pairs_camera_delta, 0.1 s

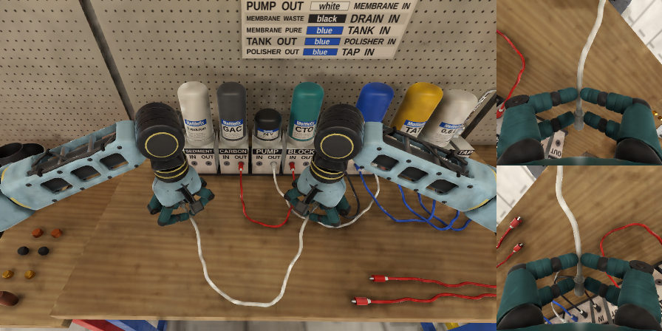R 140 104 507, 1 70 72, -78 -44 44, 1, tips 19 -8 109, 19 9 109, -19 13 109, -19 -13 108. L -136 103 505, -1 70 72, -79 43 -43, 1, tips 19 8 109, 19 -9 109, -19 -13 109, -19 13 109. Base. Head 0 45. Camera 570, 0 -71 -71

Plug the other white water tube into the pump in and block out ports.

R: position x=+0 y=+0 z=+0 grip=-1 thumb thumb_x=+0 thumb_y=+3 thumb_z=-2 index index_x=+0 index_y=-3 index_z=-3 middle middle_x=+0 middle_y=-3 middle_z=-2 ring ring_x=+0 ring_y=+3 ring_z=-2 | L: position x=+0 y=+0 z=+0 grip=-1 thumb thumb_x=+0 thumb_y=-3 thumb_z=-2 index index_x=+0 index_y=+4 index_z=-3 middle middle_x=+0 middle_y=+3 middle_z=-2 ring ring_x=+0 ring_y=-3 ring_z=-1 | base forward=+3 left=-5 turn_left=+0.0 | head pan=+0.1 tilt=-0.1
